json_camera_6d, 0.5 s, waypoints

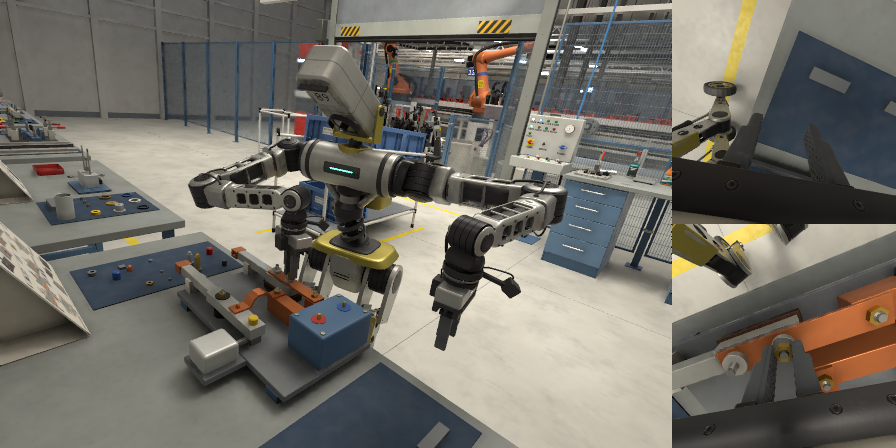R -123 131 1002, -10 93 34, 60 33 -72, 18. L 212 215 710, -10 93 34, -58 23 -79, 45. Base. Camera 588, 10 -93 -34
{"right": {"position": [-0.123, 0.131, 1.002], "rotation": [0.790, -0.133, 0.598, 0.604, 0.332, -0.724], "gripper": 0.018}, "left": {"position": [0.212, 0.215, 0.710], "rotation": [0.811, 0.278, -0.514, -0.576, 0.226, -0.786], "gripper": 0.045}, "base": [0.000, 0.000, 0.000]}

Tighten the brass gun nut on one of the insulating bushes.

{"right": {"position": [-0.123, 0.131, 1.002], "rotation": [0.967, 0.012, 0.256, 0.235, 0.357, -0.904], "gripper": 0.012}, "left": {"position": [0.212, 0.215, 0.710], "rotation": [0.811, 0.279, -0.514, -0.576, 0.226, -0.786], "gripper": 0.045}, "base": [0.000, 0.000, 0.000]}
